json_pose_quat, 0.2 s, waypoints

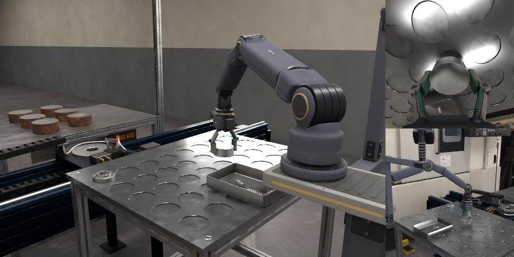R 586 -300 58, 0 0 -100, -38 -93 0, 75. Camera -172 654 456, 67 -70 -25, -72 -69 -1
{"arm": {"position": [0.586, -0.300, 0.058], "rotation": [0.001, -0.981, 0.192, 0.002], "gripper": 0.075}}

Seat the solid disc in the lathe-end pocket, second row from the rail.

{"arm": {"position": [0.588, -0.293, 0.063], "rotation": [0.001, -0.982, 0.188, 0.002], "gripper": 0.066}}
